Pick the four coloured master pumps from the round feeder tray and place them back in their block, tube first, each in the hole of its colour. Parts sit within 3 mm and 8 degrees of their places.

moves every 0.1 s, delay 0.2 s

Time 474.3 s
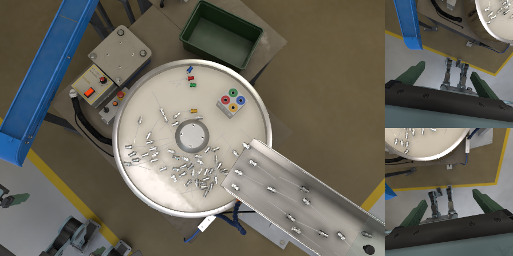C582 R459690188500600500583500444110e501673135 L386689238500600500583500444110e320671255

hold
B501501497
B502503491
B504505481
B506508471
B508511463
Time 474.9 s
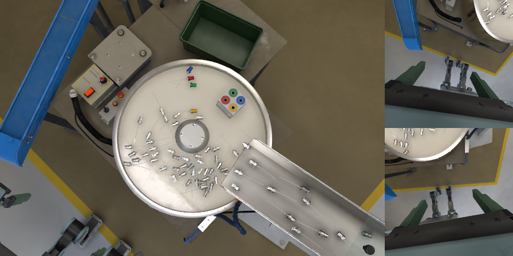C582 R460690187500600500581500441110e501673132 L388689238500600500581500442110e323671258

B510513455
B511515447
B513517440
B515519434
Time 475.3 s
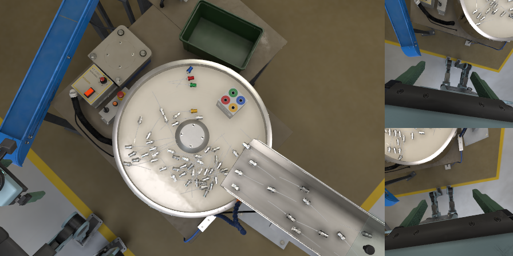C582 R465690180500600500572500431110e497673121 L401689241500600500573500431110e339671270

B516520429
B516521425
B517521423
B518522421
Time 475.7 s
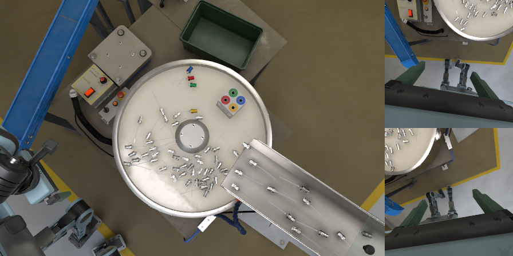C582 R470690169500600500556500417110e489673104 L421689243500600500556500417110e366671283

B518522421
B518522421
B518521422
B517520426
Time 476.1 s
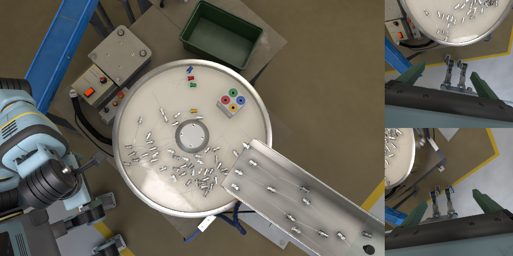C582 R473690156500600500534500406110e476673088 L443689239500600500534500406110e400671291

B515520429
B514519434
B513516442
B511514449
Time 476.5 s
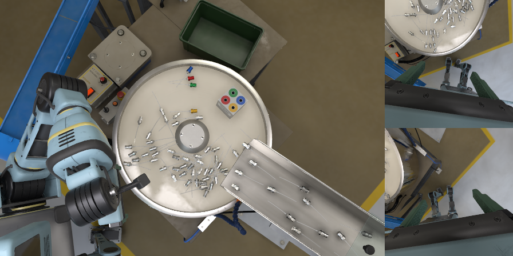C582 R473690143500600500512500401110e461673076 L462689231500600500513500401110e431671291

B509512456
B508511463
B506508473
B504505482
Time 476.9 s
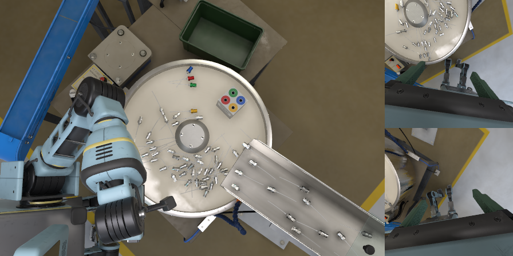C582 R472690135500600500499500400110e450673070 L472689223500600500499500400110e451671288

B502502491
hold
hold
hold
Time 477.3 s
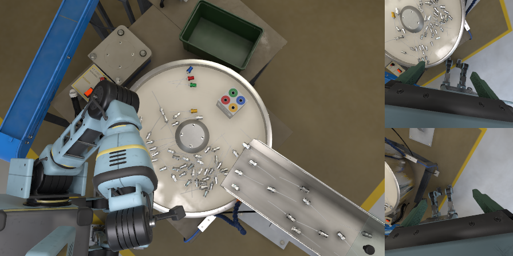C582 R471690132500600500495500400110e447673069 L475689221500600500496500400110e456671286

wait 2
L501500500
L505501502500500501500
L513503506499501502500e501503502
L521505510498501502500e500505505
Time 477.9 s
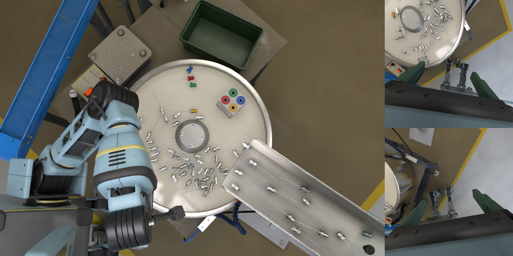C582 R471690133500600500495500400110e447673069 L475689221500600500496500400110e456671286

L528507514497501503500e501507505
L534510520497501504500e502508505
L539514527498501504500e502510507
L542519534498501504500e502512508
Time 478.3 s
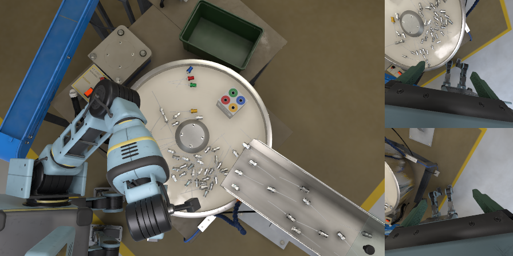C582 R471690133500600500495500400110e448673069 L486692226495600496494496400110e457674288

L544525542498500504500e501513509
L543530551499500504500e501515510
L539534560500501504500e501514510
L533537567501501505500e499514510
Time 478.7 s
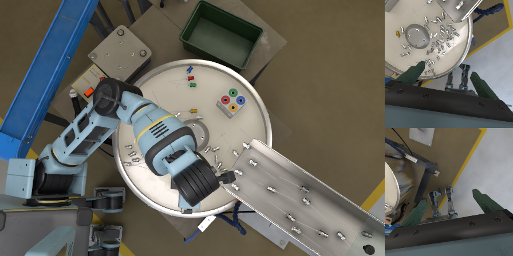C582 R471690133500600500495500400110e447673069 L505701243488599493494492401110e458680292

L526539572502500505500e499515510
L517540574502500505500e498516511
L508539575503501505500e497515511
L500535574504501505500e497513510
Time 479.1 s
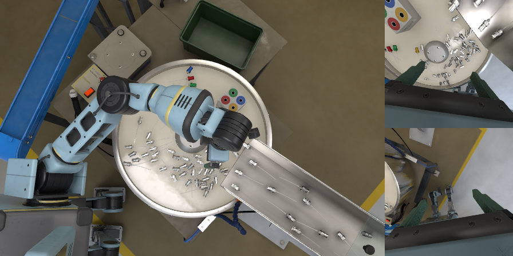C582 R471690133500600500495500400110e447673069 L518717272480598494493493400110e457687296

L493531570504501506500e497511508
L488526562504501506500e496512508
L485521553504501505500e497509508
L485517544503501505500
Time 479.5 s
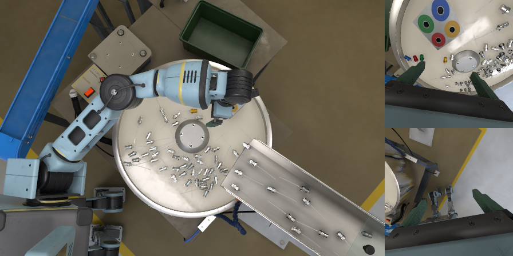C582 R471690133500600500495500400110e447673069 L517732304472596498492496400110e456692300

L487511533502501504500
L490507522502500503500
L495504512
hold
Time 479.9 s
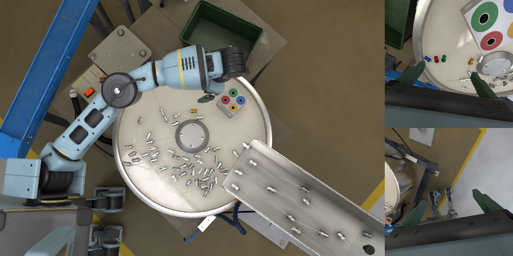C582 R471690133500600500495500400110e447673069 L511739322465594502491499400110e455696302

L500500500
hold
hold
L500502500500500499460
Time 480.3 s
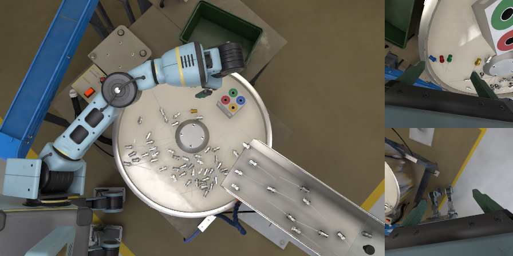C582 R471690133500600500495500400110e447673069 L510740323464593503492500400110e455696302

L499505500500500498460
L498507500500500497460
L498508500500500497460
L498508500499500497460
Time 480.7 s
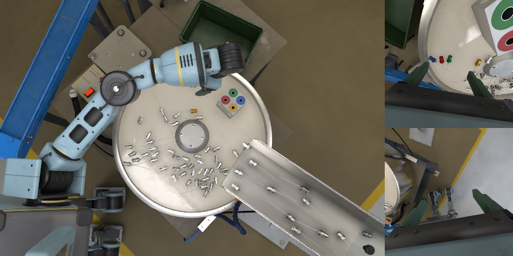C582 R471690133500600500495500400110e448673069 L510741323466594503492500400079e453696305

L498508499499500497462
L498508500500500496500
L498508500500500496500
L497513500499500495500e485501510
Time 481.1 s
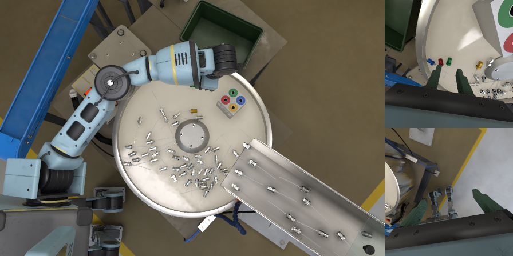C582 R471690133500600500495500400110e447673069 L509745323471596503491500400021e448698309

L497517500499500494500e483505512
L497519500499500495500e484509511
L498519501500500496500e490508508
L499516500
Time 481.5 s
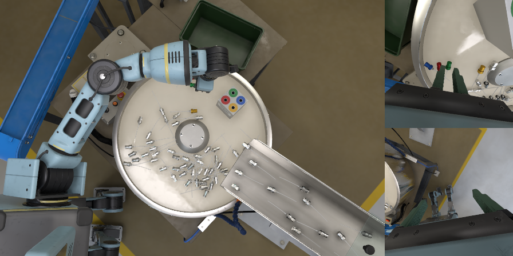C582 R471690133500600500495500400110e447673069 L507751323479598502491500400019e442700313

L500512500
L500506500
hold
hold
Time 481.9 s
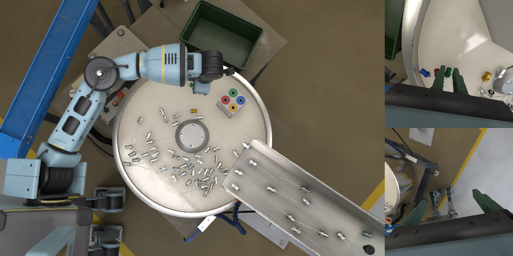C582 R471690133500600500495500400110e448673069 L507757323481598502491500400019e441702315

L500500500500500500481
hold
hold
hold
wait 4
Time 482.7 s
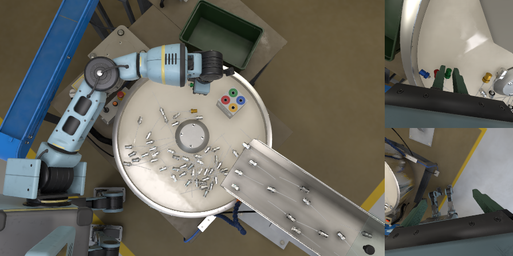C582 R471690133500600500495500400110e448673069 L507757323481598502491500400013e441702315

hold
hold
L500496500499500497500
L500491500499500492500
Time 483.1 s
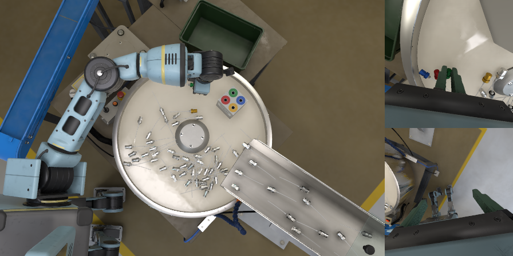C582 R471690133500600500495500400110e448673069 L507757323481598502491500400012e441702315

L500484500499500484500e472508516
L500478500498500478500e461518520
L500476501497500473500e454522520
L501475501497500469500e450521516
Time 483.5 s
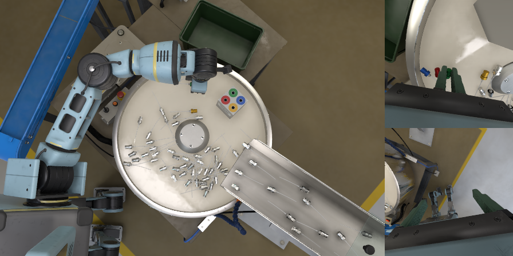C582 R471690133500600500495500400110e447673069 L507752323499600500491500400012e429706321

L501473501497500468500
L501472500497500468500
L504471500499496468500
L508469500501491470500e466511502
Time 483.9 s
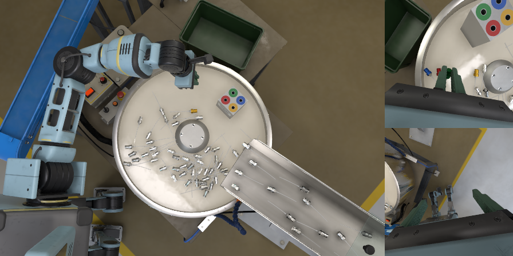C582 R471690133500600500495500400110e448673069 L507740323544590497492500400012e407715326

L513467499504485475500
L517465497506480479500
L524464494506477479500
L529465491506477478500
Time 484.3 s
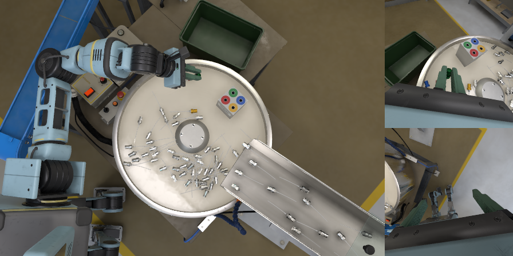C582 R471690133500600500495500400110e447673069 L513724322578561515515506401012e399718326

L538467485506478479500
L544471481506480480500
L542478481505483483500
L535486484504487487500
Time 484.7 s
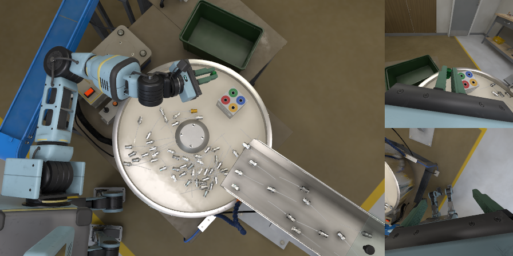C582 R471690133500600500495500400110e447672069 L526711317583536542543505410012e416711325

L521499490502492492500
L509509496501497496500
L502508500
L500503500500500500500
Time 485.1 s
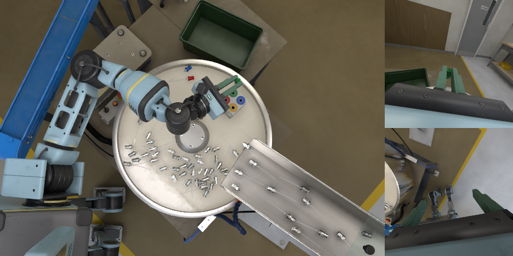C582 R471690133500600500495500400110e447672069 L539707311580520557558500419012e430709320

hold
hold
L500504499
L499509498
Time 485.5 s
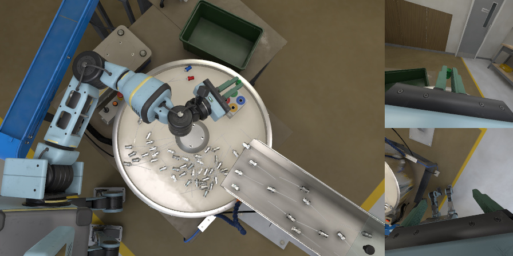C582 R471690133500600500495500400110e447672069 L539709311580520557558500419012e430709320

L499513498
L500515499
L500519499
L500522500
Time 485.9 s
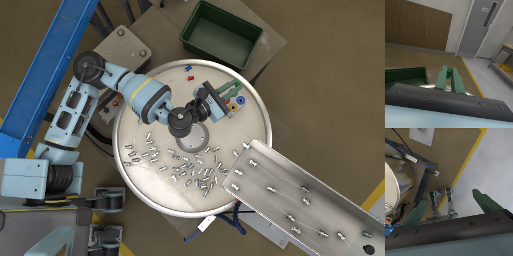C582 R471690133500600500495500400110e447673069 L539713311580520557558500419012e430710321

L500528500
L500532500
L500528500
L500520500
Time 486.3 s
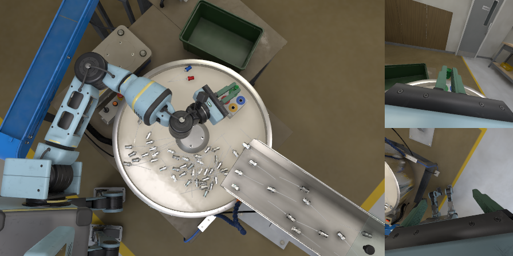C582 R471690133500600500495500400110e447673069 L539724310580520557558500419012e430713321

L500513500
L500509500
L500505500
L500502500
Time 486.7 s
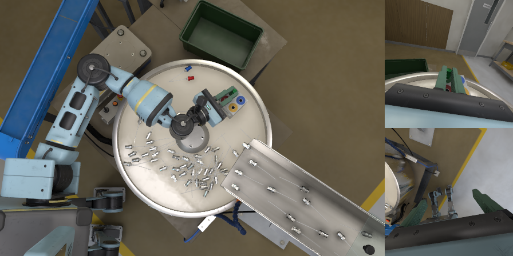C582 R471690133500600500495500400110e447673069 L539732311580520557558500419012e430715321

hold
hold
L500500500500500499510
L500500500500500499508
hold
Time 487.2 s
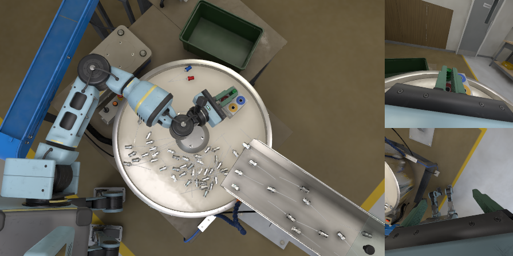C582 R471690133500600500495500400110e447673069 L539733311580520557558500419012e430715321

L500500500
hold
hold
L500493500
L499486501500500502500
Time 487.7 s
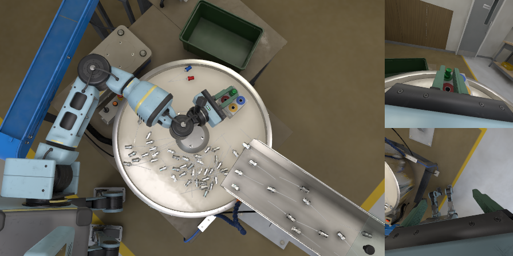C582 R471690133500600500495500400110e447673069 L539733311580519557558499419020e430715321

L496483504497502508500
L491486508493504515500
L486496511491505522500
L483506514489506527500
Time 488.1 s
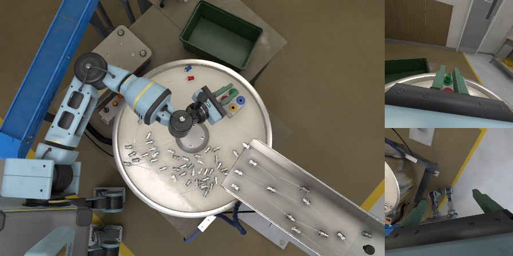C582 R471690133500600500495500400110e447673069 L537727312578531554556502417020e427713322

L481510514487507529500
L479511514487507529500
Re499500500 L478512513487507530500e505490498
L478514512487507530500
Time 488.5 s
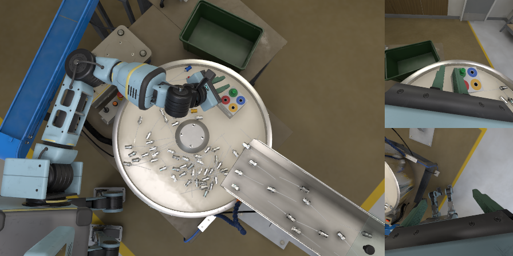C582 R471690133500600500495500400110e447673069 L528730319561569538545508411020e424711323

L478514512488507529500
L477517513487508530500
L476518514487508530500
L476518514488507529500
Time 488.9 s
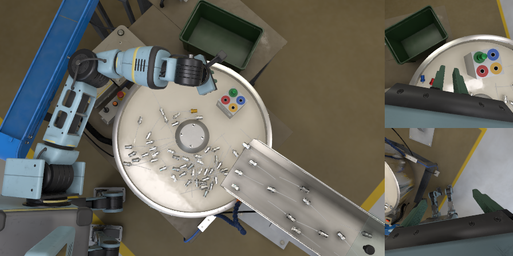C582 R471690133500600500495500400110e447672069 L519737325527595516531508405020e430707320

L478518512490506526500
L482517510491505523500
L489515506494503515500
L495512502498502507500
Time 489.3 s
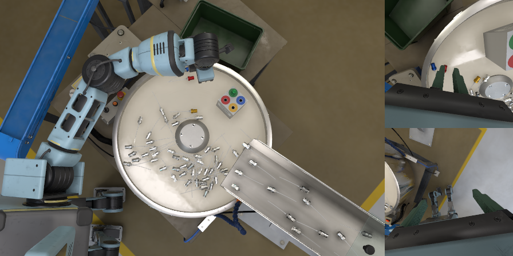C582 R471690133500600500495500400110e447672069 L509744330488599499519501402020e442706314

L497507501500501503500
L499502501500500501500
Le501497499
hold
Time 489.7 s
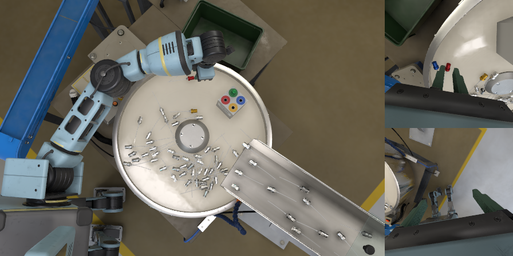C582 R471690133500600500495500400110e447672069 L508748331481598497517500401020e444707313

hold
L497505499
L494511498
L493516499
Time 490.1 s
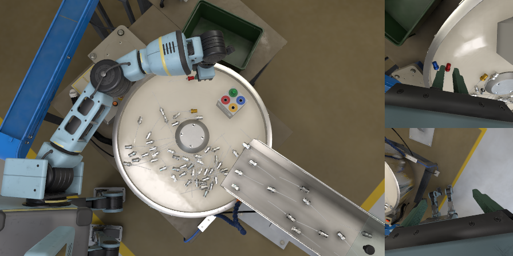C582 R471690133500600500495500400110e447672069 L507749331481598497517500401020e444706313

L495518499
L497516500
L499513500
L500507500
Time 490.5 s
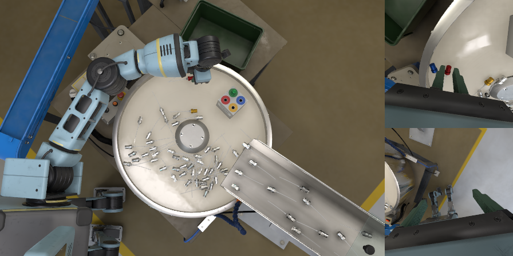C582 R471690133500600500495500400110e447672069 L505756330481598497517500401020e440709316

hold
hold
L500500500500500500480
hold
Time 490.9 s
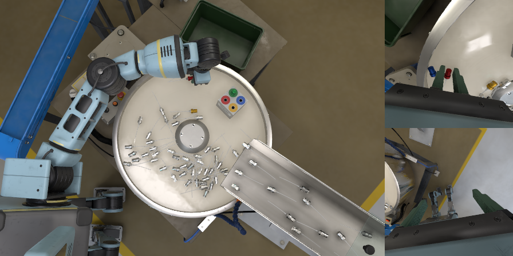C582 R471690133500600500495500400110e447672069 L505757330481598497517500402020e440710316

hold
hold
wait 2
L500496500501500496500
L501491500502500492500
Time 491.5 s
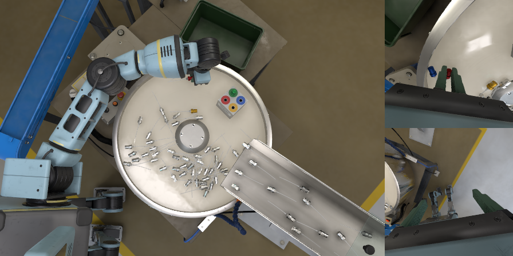C582 R471690133500600500495500400110e447672069 L505758330481598497517500402012e440710316

L500483501502500485500
L501477501503500477500
L500474501505500471500
L501472500505500468500
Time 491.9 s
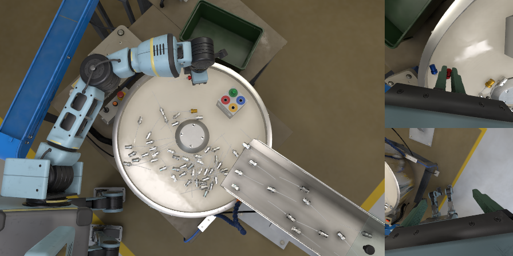C582 R471690133500600500495500400110e447672069 L505752330499600500517500402012e428710321

L501472500505500467500
L502473500506499468500e450514506
Re501502501 L505470499508495470500e461515502
L508467497509490473500e475510499
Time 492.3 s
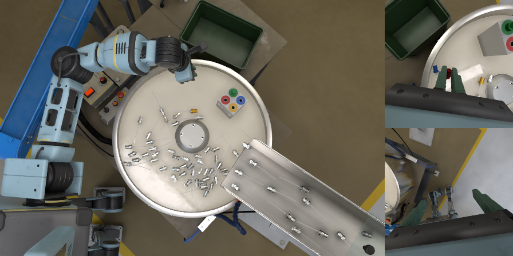C582 R471690133500600500495500400110e447673069 L506740330545589508518500402012e404715326

L511465493511484476500e491502500
L515464490512479480500e510495500
L522463483512476481500e532489499
L527465476511476481500
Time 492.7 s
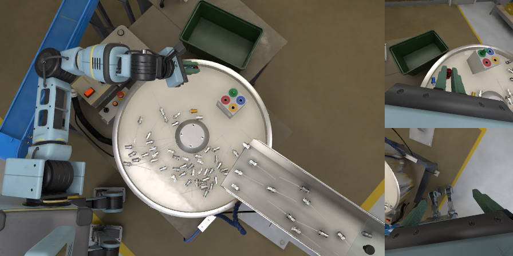C582 R471690133500600500495500400110e447673069 L510723327572559536541506409012e401717326

L532468467511479481500
L536474462510481483500e569480481
L534481463508484486500e565481477
L527487469506489489500
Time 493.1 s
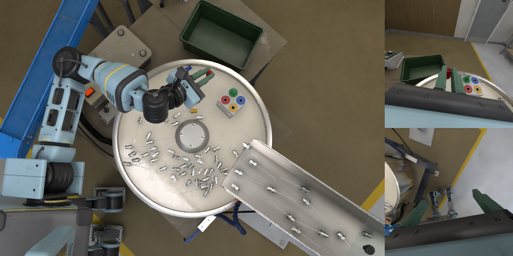C582 R471690133500600500495500400110e447673069 L522711316569534563566504425012e426709322

L516500481504493494500
L507509492502497497500
L502508498
hold
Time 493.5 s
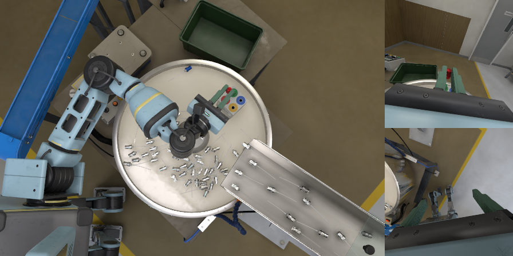C582 R471690133500600500495500400110e447673069 L532708305562520576577500437012e442706315

hold
hold
L500505501
L500510501
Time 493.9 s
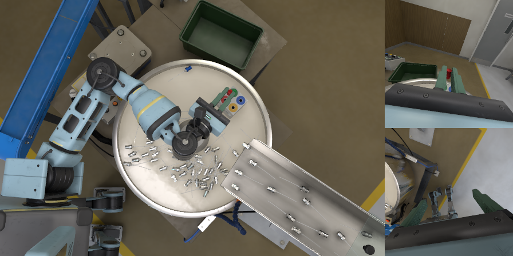C582 R471690133500600500495500400110e447673069 L532709304562519576577500437012e442707315

L500513501
L500515501
L500519500
L500522500
